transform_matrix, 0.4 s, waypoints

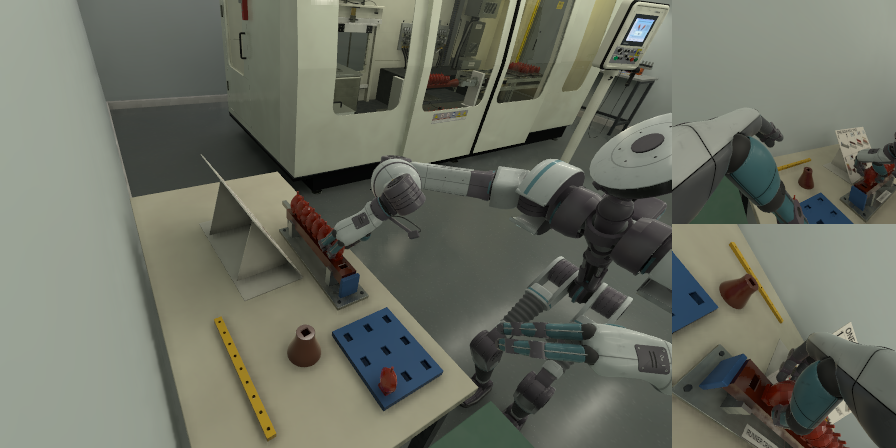R 719 -412 135, -4 -48 -88, 100 -8 0, 36, tips 21 29 153, 34 85 154, 8 86 153. L 710 103 322, 8 -76 -65, -89 24 -39, 119, tips 21 14 152, 30 -130 154, 6 -130 154. Base. Camera 1212 187 769, -50 -64 -58, -82 56 9
right matrix: 0.070 0.997 -0.039 0.719 0.873 -0.080 -0.481 -0.412 -0.482 0.000 -0.876 0.135; gripper: 0.036; thumb: 0.021 0.029 0.153; index: 0.034 0.085 0.154; middle: 0.008 0.086 0.153
left matrix: -0.453 -0.888 0.077 0.710 -0.607 0.243 -0.757 0.103 0.653 -0.389 -0.649 0.322; gripper: 0.119; thumb: 0.021 0.014 0.152; index: 0.030 -0.130 0.154; middle: 0.006 -0.130 0.154
base: 0.000 0.000 0.000

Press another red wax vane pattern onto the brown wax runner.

right matrix: 0.066 0.997 -0.043 0.719 0.874 -0.079 -0.479 -0.412 -0.481 -0.006 -0.877 0.121; gripper: 0.021; thumb: 0.025 0.066 0.141; index: 0.032 0.068 0.150; middle: 0.008 0.068 0.148
left matrix: -0.452 -0.889 0.077 0.710 -0.607 0.244 -0.756 0.102 0.653 -0.388 -0.650 0.322
